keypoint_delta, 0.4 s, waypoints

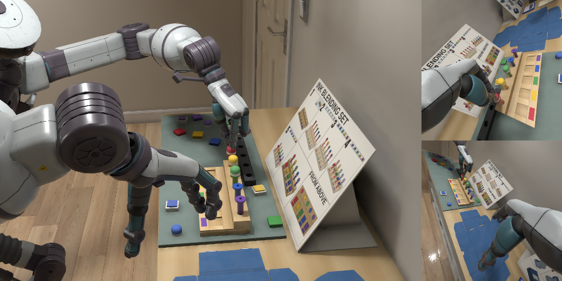R -77 472 596, 0 100 0, 74 0 68, 119, tips 21 -14 152, 30 130 154, 6 130 155. L 39 633 1166, 2 100 -2, -72 3 69, 0, tips 21 -49 154, 25 -67 156, 9 -54 93. Base. Camera 763, -1 48 88, 100 3 0

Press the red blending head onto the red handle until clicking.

R501501500500499500500499500t500500500i500500500 L501508500499499501499499501t503475490i505527489m500500494 B500500500
